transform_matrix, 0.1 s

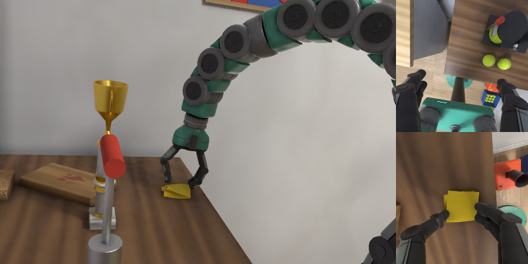R 460 -702 39, 12 -2 -99, -98 16 -12, 46, tips 0 -32 146, 12 31 147, -12 31 146. L 530 58 289, 0 0 -100, 14 -99 0, 126, tips 0 75 145, 12 -74 147, -12 -74 147. Camera 742 143 426, -33 -90 -27, -94 31 13
right matrix: -0.165 -0.979 0.117 0.460 -0.986 0.164 -0.019 -0.702 0.000 -0.118 -0.993 0.039; gripper: 0.046; thumb: 0.000 -0.032 0.146; index: 0.012 0.031 0.147; middle: -0.012 0.031 0.146
left matrix: 0.990 0.144 0.000 0.530 0.144 -0.990 0.000 0.058 0.000 0.000 -1.000 0.289; gripper: 0.126; thumb: 0.000 0.075 0.145; index: 0.012 -0.074 0.147; middle: -0.012 -0.074 0.147

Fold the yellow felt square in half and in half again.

right matrix: -0.087 -0.996 -0.005 0.450 -0.996 0.087 0.003 -0.703 -0.002 0.005 -1.000 0.039; middle: -0.012 0.031 0.147
left matrix: 0.990 0.144 0.000 0.531 0.144 -0.990 0.000 0.058 0.000 0.000 -1.000 0.289
